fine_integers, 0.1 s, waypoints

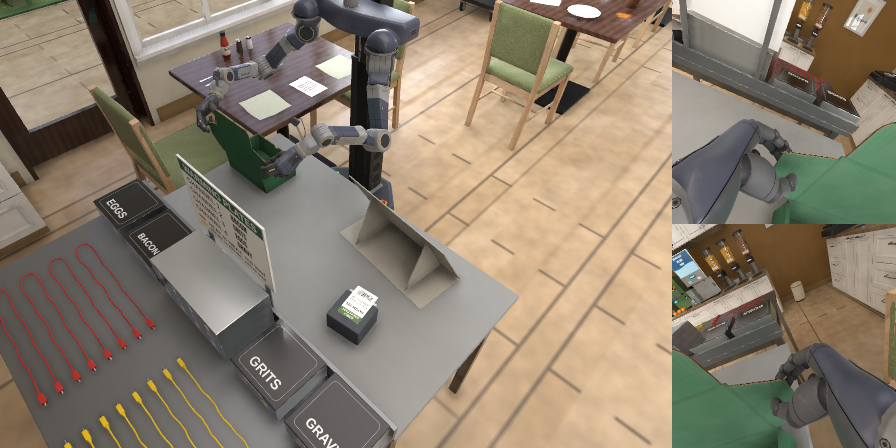R 659 -170 963, 30 79 -54, 91 -41 -9, 21, tips 15 28 124, 23 64 125, 6 65 125, -10 40 66, -21 39 60. L 652 172 964, 33 -78 -54, -89 -44 9, 22, tips 15 -29 124, 24 -65 125, 7 -66 125, -10 -40 66, -21 -39 60. Base. Camera 1352 1228 2035, -47 -47 -75, -71 71 0
65863,-16963,96345,-19942,-12198,-10181,2148,1485,2818,12394,2337,6450,12539,618,6481,12522,-973,4009,6592,-2132,3912,5969,65193,17220,96367,20175,-11905,10304,2186,1477,-2855,12406,2364,-6524,12521,656,-6557,12494,-982,-4005,6613,-2125,-3896,5970,0,0,0

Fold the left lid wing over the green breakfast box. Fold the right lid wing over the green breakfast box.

65723,-16538,96345,-19992,-12122,-10231,1006,1489,3234,12393,2339,5676,12544,617,5702,12526,-977,4011,6594,-2134,3882,5921,65051,16796,96367,20169,-11906,10312,1131,1485,-3356,12407,2364,-5899,12523,655,-5930,12494,-987,-4010,6595,-2075,-3927,5917,-38,-44,1
